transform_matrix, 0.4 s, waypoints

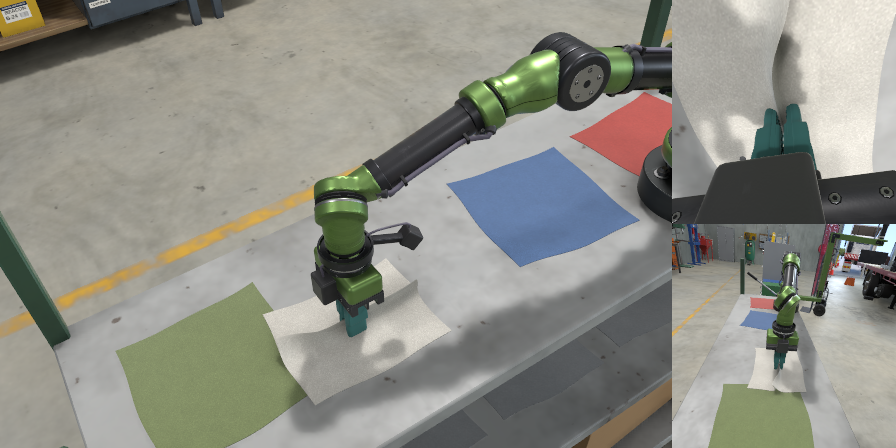R 593 -82 13, 1 0 -100, -1 -100 0, 7. Camera 851 430 724, -32 -66 -67, -86 51 -9
matrix: 1.000 -0.014 0.006 0.593 -0.014 -1.000 -0.001 -0.082 0.006 0.001 -1.000 0.013; gripper: 0.007

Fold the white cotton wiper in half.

matrix: 1.000 0.000 0.000 0.593 0.000 -1.000 0.000 -0.076 0.000 0.000 -1.000 0.011; gripper: 0.000
